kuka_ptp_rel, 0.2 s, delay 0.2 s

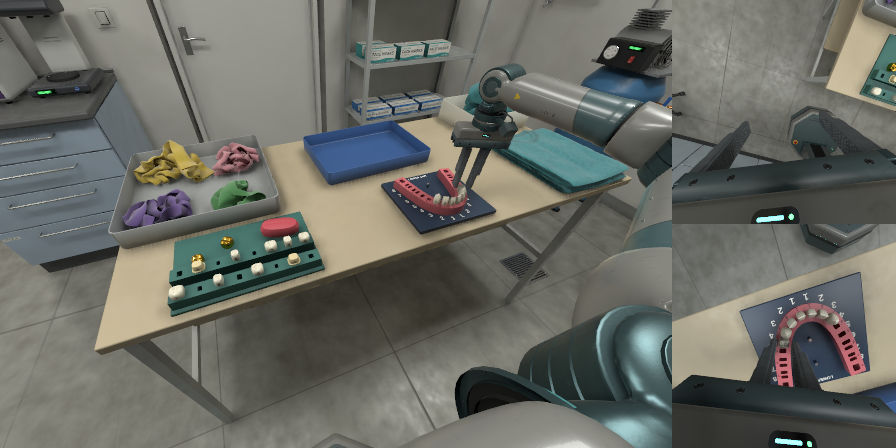R joints 97 79 -94 86 -89 92 -141, 522 -651 71, 1 0 -100, 54 84 0, 27. L joints 116 71 -84 116 113 -113 69, 441 421 264, 0 0 -100, 33 -94 0, 128. Torso joints 628. Base. Head -28 44. Camera 127 -39 517, 64 -33 -69, -46 -89 0

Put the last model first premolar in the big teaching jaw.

R: PTP_REL {A1 -0.13, A2 -1.39, A3 1.09, A4 5.27, A5 0.99, A6 0.77, A7 11.27}
R: GRIP(31.8)
